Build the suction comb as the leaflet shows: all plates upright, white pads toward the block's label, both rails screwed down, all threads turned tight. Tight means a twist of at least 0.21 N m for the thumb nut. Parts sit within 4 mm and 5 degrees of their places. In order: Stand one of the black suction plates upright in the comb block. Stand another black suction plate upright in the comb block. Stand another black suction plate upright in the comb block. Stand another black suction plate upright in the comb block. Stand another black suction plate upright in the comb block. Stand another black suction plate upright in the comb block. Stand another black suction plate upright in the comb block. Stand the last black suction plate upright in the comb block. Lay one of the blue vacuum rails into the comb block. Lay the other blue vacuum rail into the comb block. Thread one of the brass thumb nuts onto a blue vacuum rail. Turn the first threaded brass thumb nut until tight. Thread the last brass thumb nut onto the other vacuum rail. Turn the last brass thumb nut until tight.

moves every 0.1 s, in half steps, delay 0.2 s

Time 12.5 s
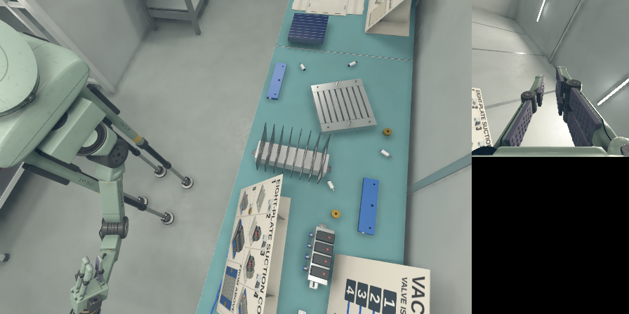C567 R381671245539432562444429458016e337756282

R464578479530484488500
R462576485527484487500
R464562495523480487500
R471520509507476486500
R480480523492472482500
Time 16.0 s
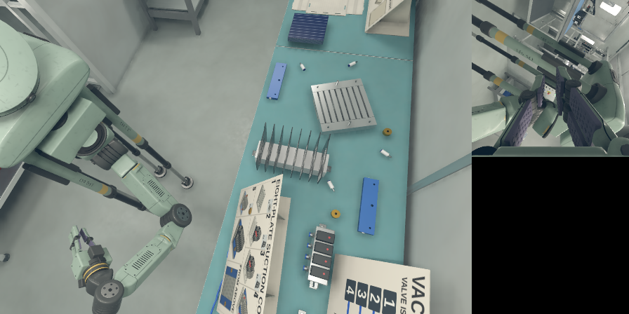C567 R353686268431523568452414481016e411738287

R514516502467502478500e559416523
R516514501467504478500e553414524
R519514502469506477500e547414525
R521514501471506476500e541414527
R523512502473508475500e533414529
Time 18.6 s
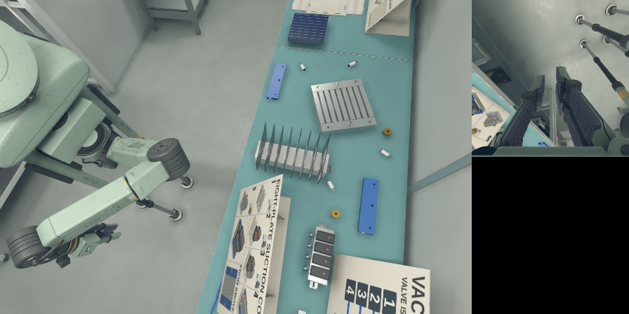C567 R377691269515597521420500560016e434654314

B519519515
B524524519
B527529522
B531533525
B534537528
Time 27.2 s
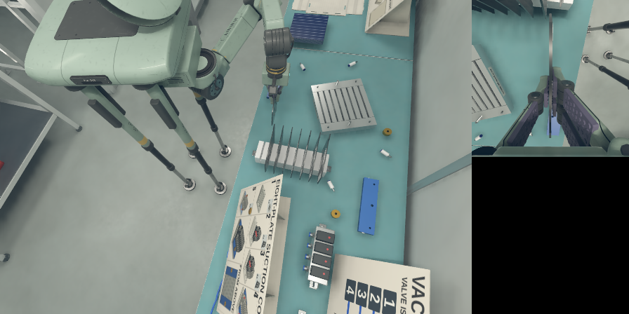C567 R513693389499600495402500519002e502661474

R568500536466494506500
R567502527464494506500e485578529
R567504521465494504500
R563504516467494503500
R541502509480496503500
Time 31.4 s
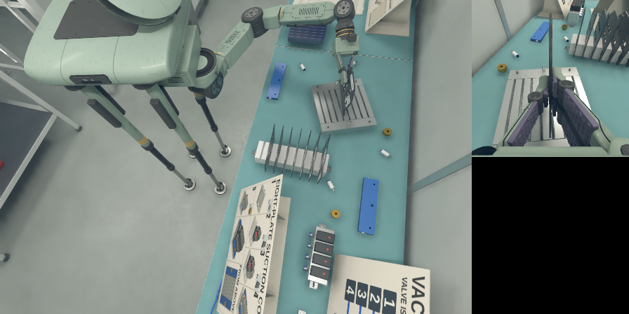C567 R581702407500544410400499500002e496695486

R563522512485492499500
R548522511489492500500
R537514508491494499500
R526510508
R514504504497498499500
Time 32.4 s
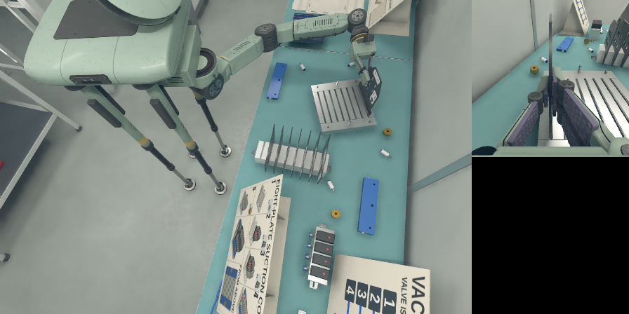C567 R602709411508526404400500492002e508705475

R501508497
R501508497
R500508500
R500508500
R500510500
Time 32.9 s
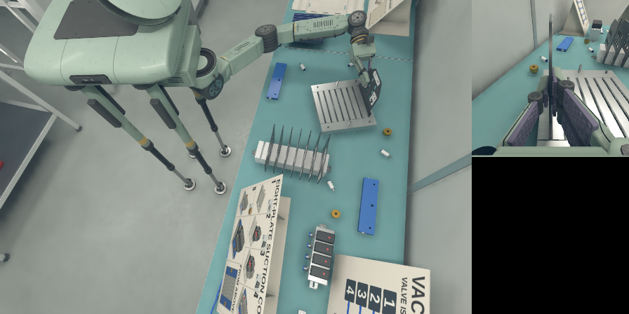C567 R602711411507526404400499492002e508706475

R500510500
R503510501
R503506501
hold
hold
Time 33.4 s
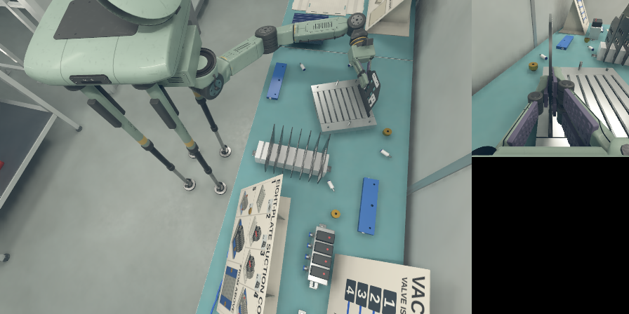C567 R602713411507526404400498492002e508708474

hold
R500504500
R500508500
R500510500
R500510500
R499508498
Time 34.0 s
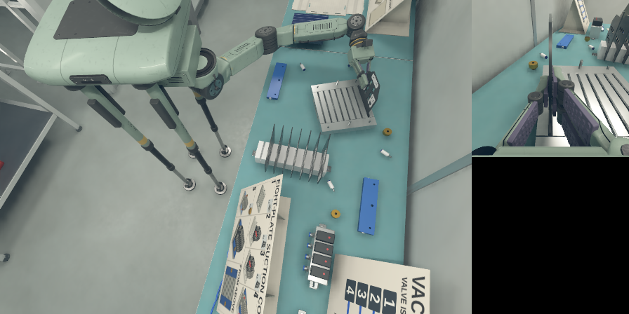C567 R602714411507526404400499492002e508708474

R499508498
R500506500
R500504500
hold
hold
R500504500500500500514
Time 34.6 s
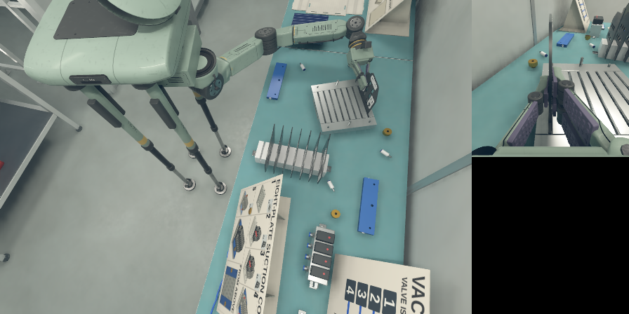C567 R602716411507526404400499492002e508709474

R500504500500500500504
hold
hold
hold
hold
hold
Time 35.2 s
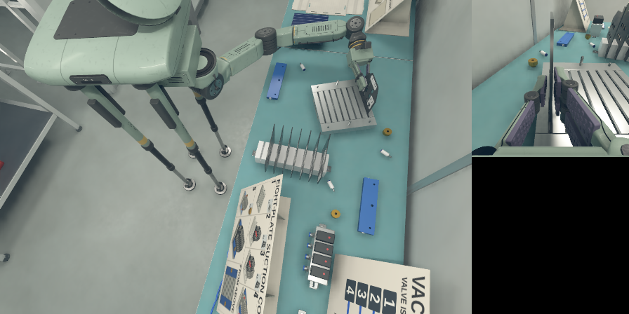C567 R602717411507526404400499492010e507710474

hold
R501492502
R499482503
R498470505
R498460507e498474507
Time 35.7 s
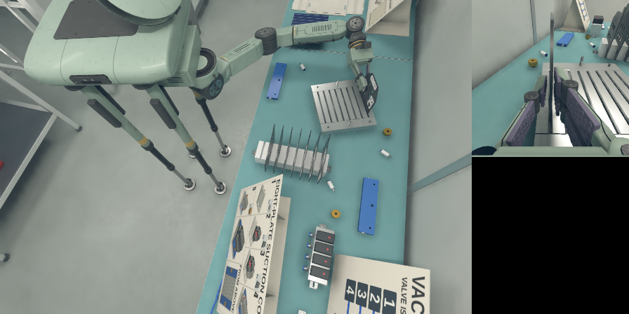C567 R602716411507526404400499492010e507709474

R499448509
R498438511
R498436511
R500434511502500499500
R496436499506500500500
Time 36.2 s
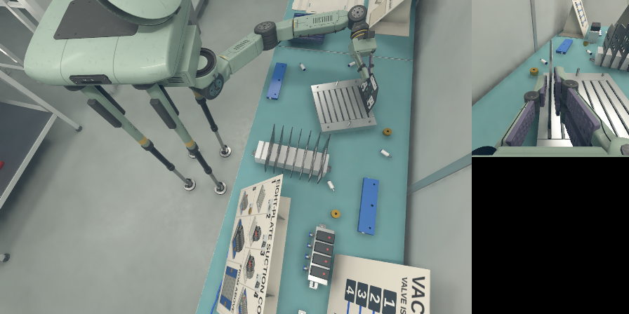C567 R601704413508526404400499492010e508703476

R488436483513502500500
R479450459523504498500
R473464440532506495506
R469478428537508496500e501426491
R466484427537508496500
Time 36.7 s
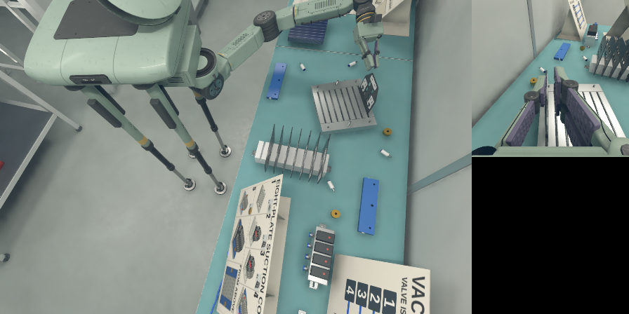C567 R599688410506535407400500493010e508690476

R462492427537508496500
R460496427537506496500
R457502430537506496500
R455504433537508496500
R456508435537508496500
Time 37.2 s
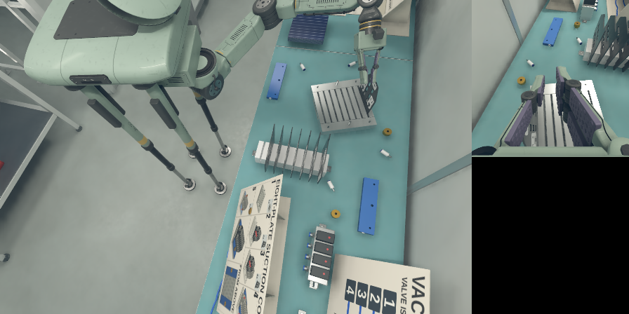C567 R591684393503562421400505500016e509672472

R453508432537508496500
R453508432535506496500e519462451
R455508431537506496500e533482442
R455510431537506496500e538490434
R454508429537508496500e539490425
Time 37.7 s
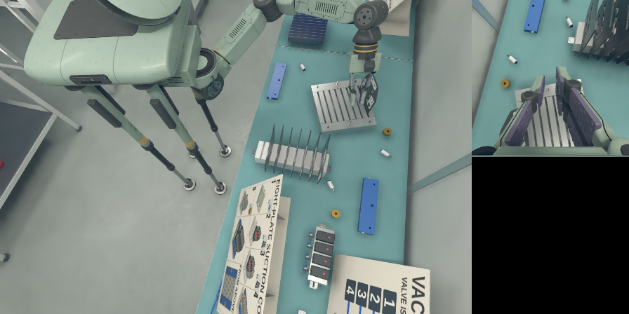C567 R577686372501586449401507510016e512656462

R454508429537508496500e542494415
R455506431537506496500e541496405
R455508433537506496500
R455508433537508496500
R455506433537508496500
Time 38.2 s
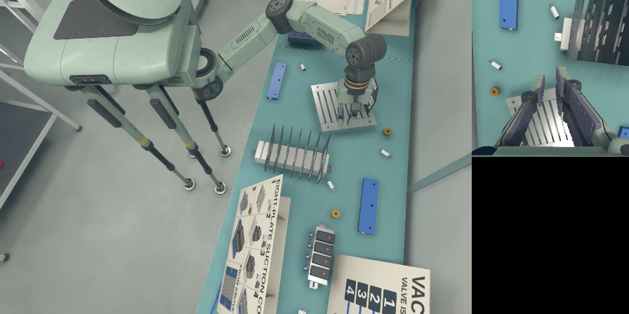C567 R565688354502598481402506518016e522654441

R458508434537506496500
R459512436537506496500
R460516440533506497500
R473526461520504497500
R490534482510502499500
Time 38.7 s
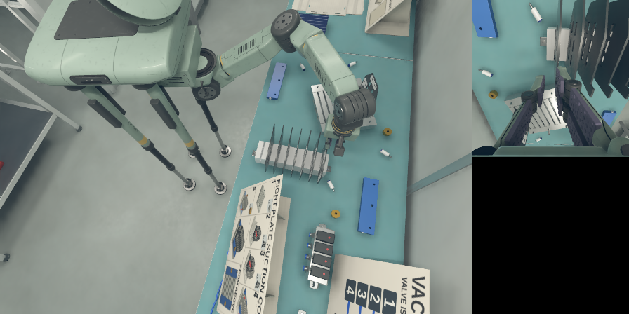C567 R554691336505599515403501526016e524647411

R499536496
R499534498
R499532498
R500530500
R500526500
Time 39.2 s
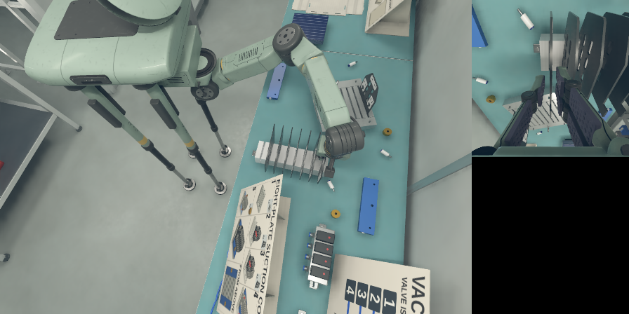C567 R550699330507597525404500528016e525649402

R500522500
R501516502
R501512502
hold
hold
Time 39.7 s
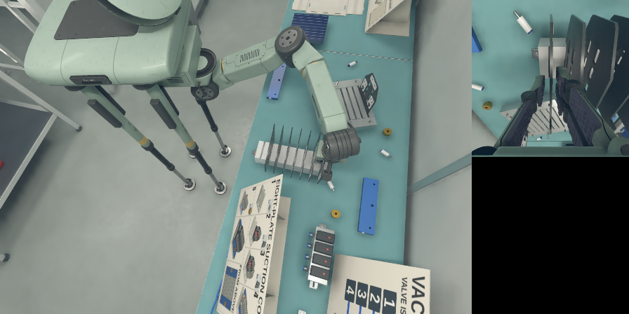C567 R551705330507597525404500528016e526652403

hold
R498498501
R498498501500500500484
hold
hold
hold
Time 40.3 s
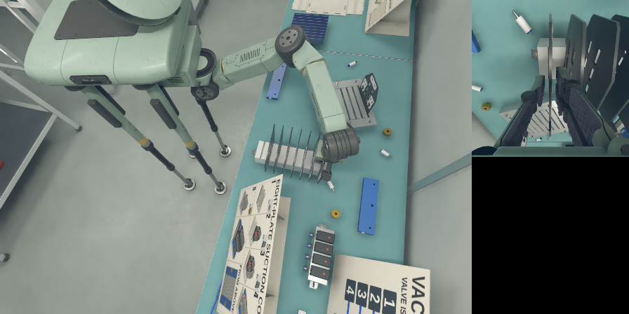C567 R550706330507597525404500528016e527652403

hold
hold
hold
hold
hold
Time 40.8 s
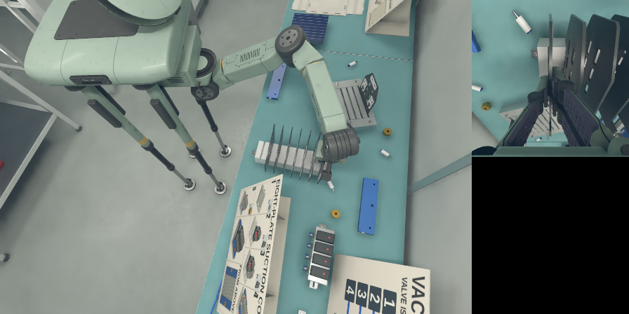C567 R550706330507597525404500528003e527652403

hold
R500494500
R500488500
R500480500
R500474500
R500466500
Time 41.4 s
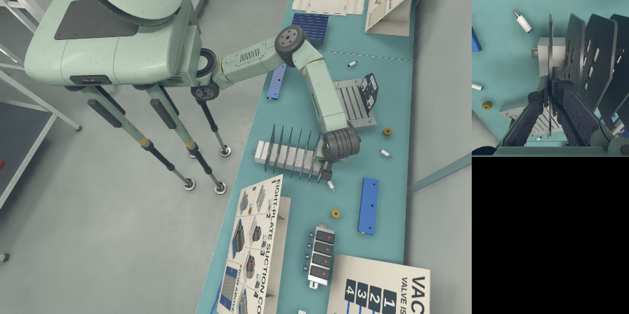C567 R550705330507597525404500528002e526652403

R501460502
R508462510496500499500
R515470520488498502500
R528480537477494508500
R536490549470492511500
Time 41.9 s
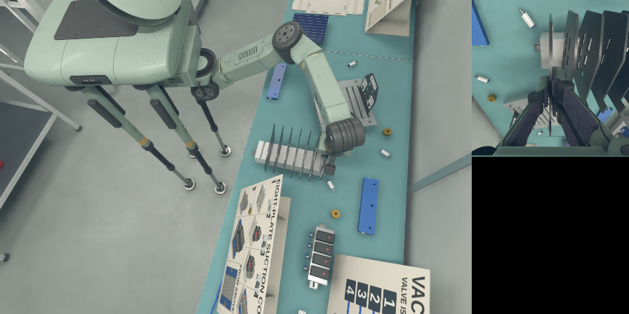C567 R551696331507597524404500528002e525648403

R540494554465492510500
R539494550463492509500
R535494545463492509500
R534496543465492508500
R532496542465492508500
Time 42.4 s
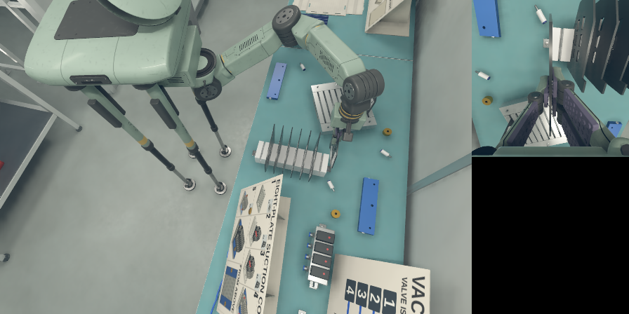C567 R561693344499600493402500521002e526652426

R532498544464492506500
R532498544464492506500
R531500546462492507500
R530502544462492507500
R530502544463494504500
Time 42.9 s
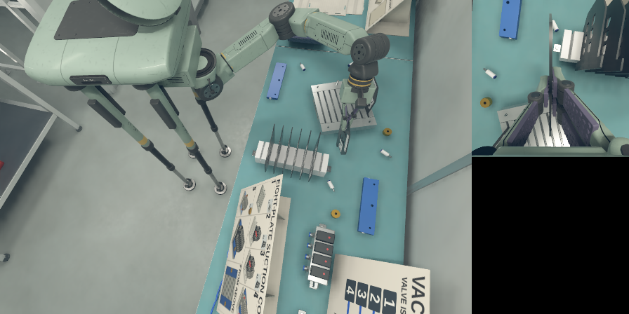C567 R568692355495593464401500514002e524665447

R531504546463494504500
R532508548463492504500
R530510551461492503500
R530512551463492502500
R531512557463492502500
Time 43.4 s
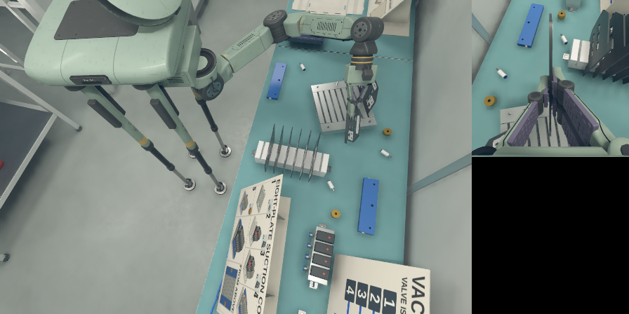C567 R576693367494575434400499508002e519683463

R529514560465492502500
R518508540477494502500
hold
R499500498
hold
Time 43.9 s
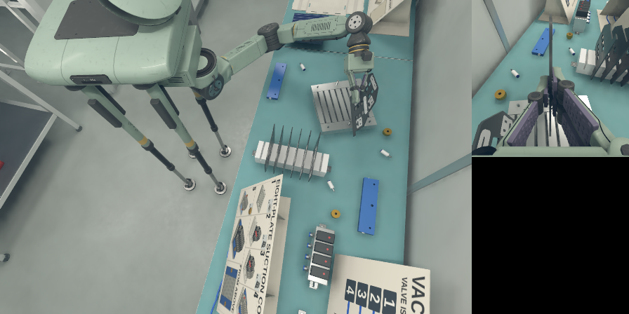C567 R584696381499551414400499501002e512702472

hold
hold
Re496484506
R499498498e489454517
Re485434522
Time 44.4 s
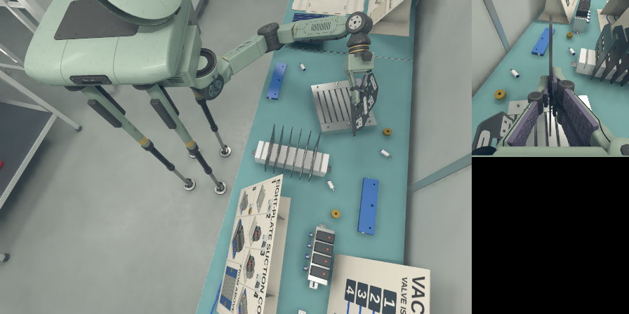C567 R584696381499551414400499501002e512702472

Re484426520
R501500502e484426514
Re484424510
Re486426503
Re486422496
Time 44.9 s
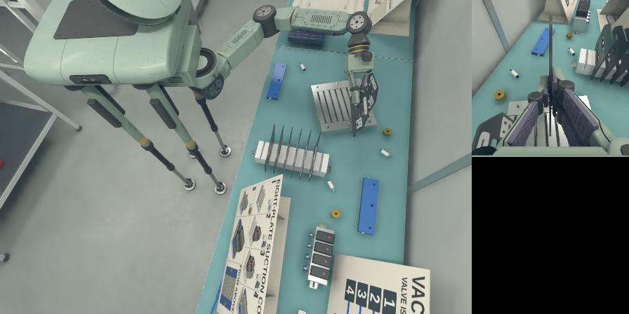C567 R583696380498551414400499501002e508686476

Re487428492
Re490436489
hold
Re499486496
hold
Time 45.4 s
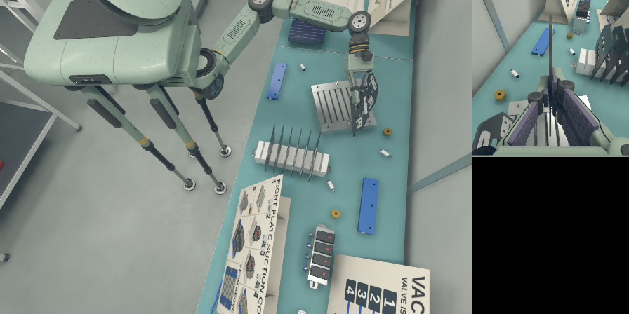C567 R584696381499551414400499501002e504667475

hold
R514510529487498500500
R529520558475494500500
R537528576470492500500
R534528573474492498500e491570522
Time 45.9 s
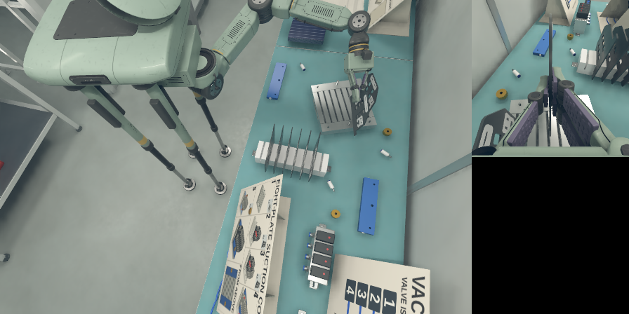C567 R585697384500546411400499500002e504668476

R529532570480494498500
R528534567485494501500
R523530560489494500500
R517526549494496500500
R513518536
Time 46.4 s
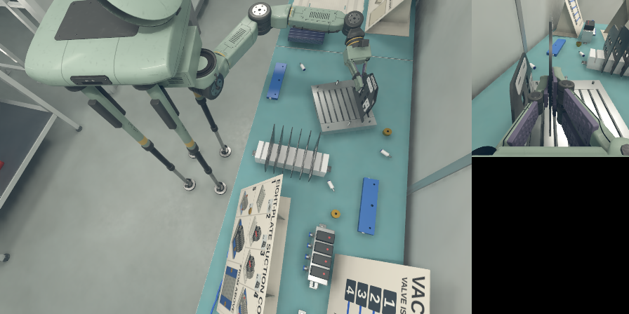C567 R593705402505529404400499495002e502686481

R511514526500498500500
R507508513
hold
hold
hold
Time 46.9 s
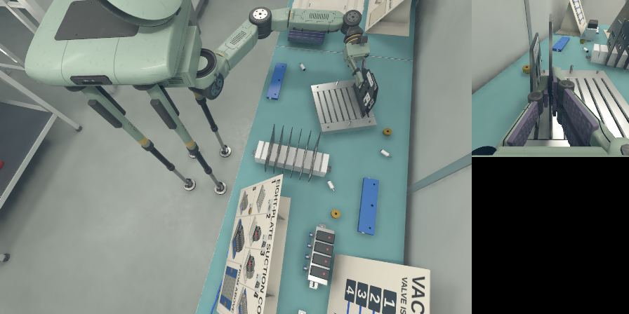C567 R596709411507526404400499492002e502692482

R499502498
R497504499499498498500
R496508501
R498508501
R500508500
R500508500
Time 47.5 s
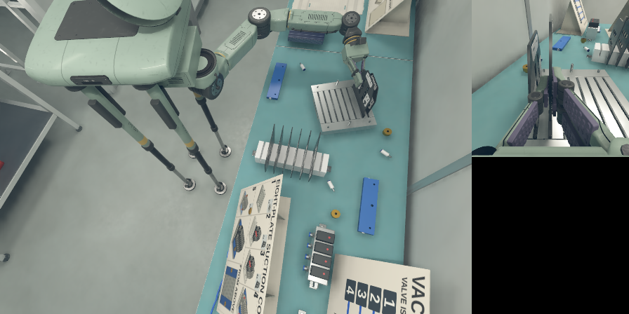C567 R596711411508526404400500491002e501692482

R500508500
R500512500500500500500
R499514498
R501512497e501498497
R499510498
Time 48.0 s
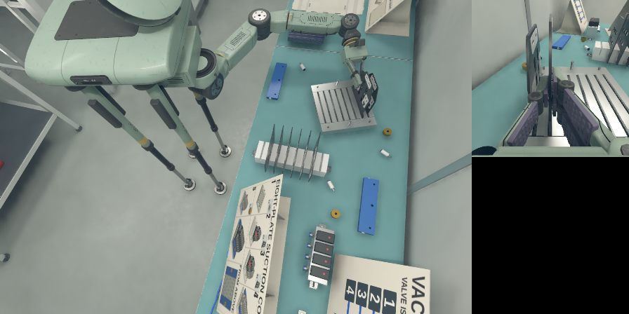C567 R596713411508526404400500491002e501694482

R499510496
R499510498
R501506497
R501506497
hold
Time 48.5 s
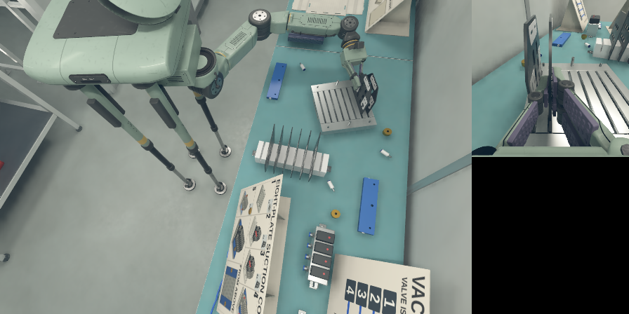C567 R596716411508526404400500491002e501694482

hold
R499504496500500500514
R499504496500500500504
hold
hold
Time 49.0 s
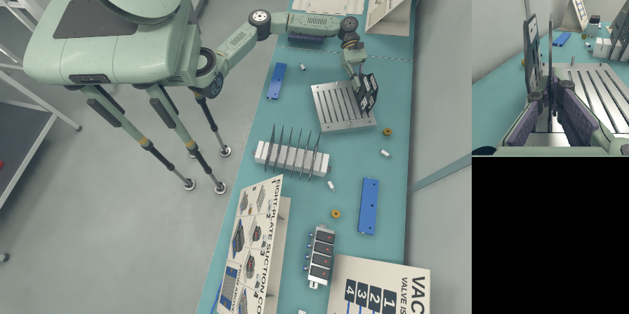C567 R595716410508526404400500491006e501695482

R501498502
hold
hold
hold
hold
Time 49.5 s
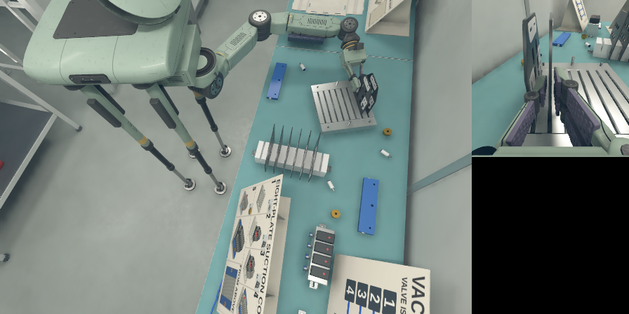C567 R596716410508526404400500491010e501695482

hold
R501492502
R501482504
R500470506
R498460507
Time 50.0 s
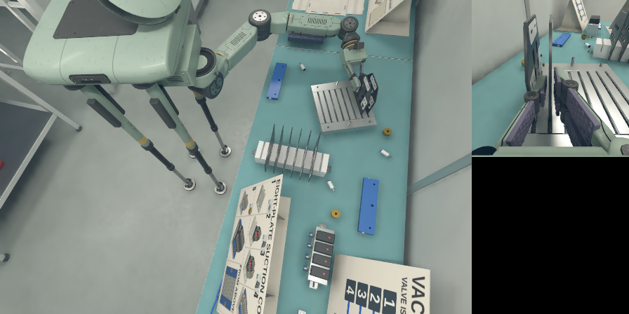C567 R596715411508526404400500491010e501695482

R498448511
R498440513
R500436513e500462500
R498436507
R492434496506502500500
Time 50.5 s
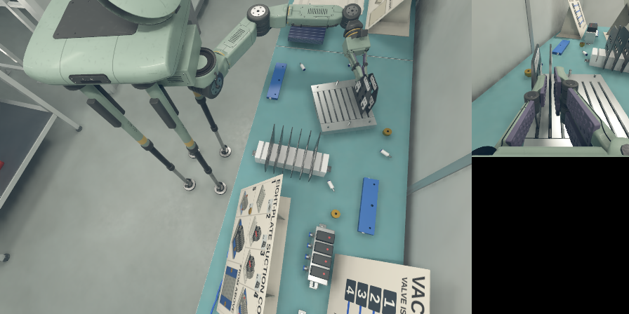C567 R595704413509526404400500491010e500689483

R488436483515504499500
R478446461524504496500
R471464440530506496506e492418484
R465478432535506496500
R464488428537508498500
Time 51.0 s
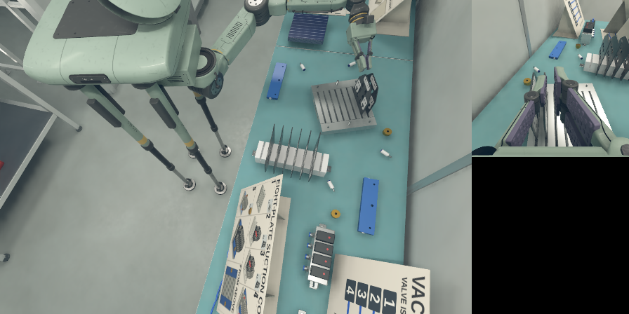C567 R592687408507538408400503494010e500675481

R463496430537508496500e501438472
R460502434537506496500e504458475
R458504434537506496500e508468476
R455504433537508496500e515470469
R455506433537508496500e519472464
